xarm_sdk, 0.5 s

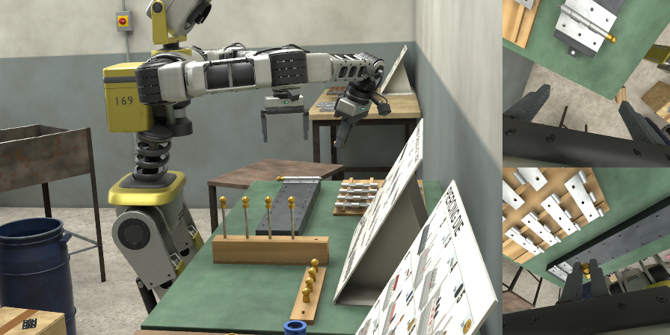R 464 -2 173, -34 16 -93, -43 -90 0, 13. L 308 275 143, 0 0 -100, -99 -17 0, 110. Base. Camera 417 -1768 511, -10 97 -22, 99 9 -5
right.set_servo_cartesian([464.2, -1.9, 173.2, 179.9, 21.9, -25.8])
right.set_gripper_position(100)
left.set_servo_cartesian([307.6, 275.5, 143.3, 179.8, 0.2, -80.2])
left.set_gripper_position(850)
base.move(0.0, 0.0, 0.0)

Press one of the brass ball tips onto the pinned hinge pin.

right.set_servo_cartesian([464.1, -2.1, 173.4, 179.9, 21.8, -25.9])
right.set_gripper_position(0)
left.set_servo_cartesian([307.0, 275.7, 143.3, 179.8, 0.3, -80.2])
base.move(0.0, 0.0, 15.2)
